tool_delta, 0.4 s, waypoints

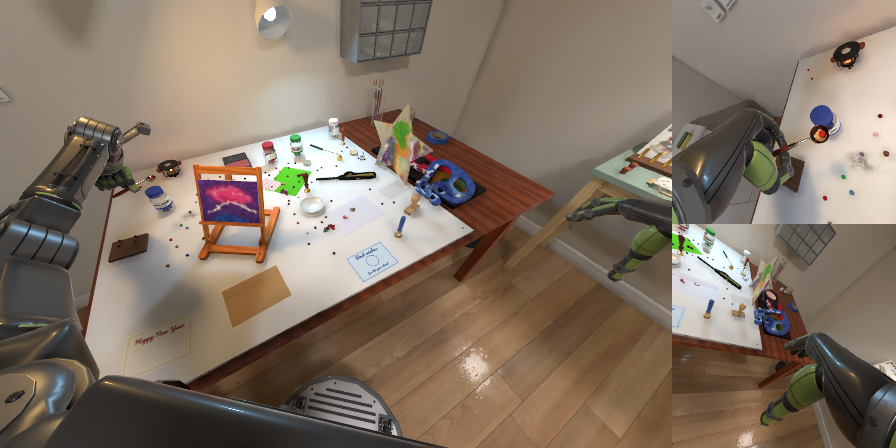R 467 325 246, 1 98 18, -1 -18 98, 96, tips 15 -12 123, 21 106 124, 4 106 125, -13 107 122, -28 104 102. L -606 426 516, -1 100 -1, 93 1 -37, 0, tips 17 -35 106, 20 -53 108, 7 -45 62, -10 -42 56, -22 -42 51. Base. Head 10 48. Camera 592, 0 74 67, 100 0 0

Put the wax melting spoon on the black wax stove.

R502502500500500500500t500500500r500500500 L501498503500500500500t502495498i500504497m500501501r500500500l500500500 B551551500 E500500
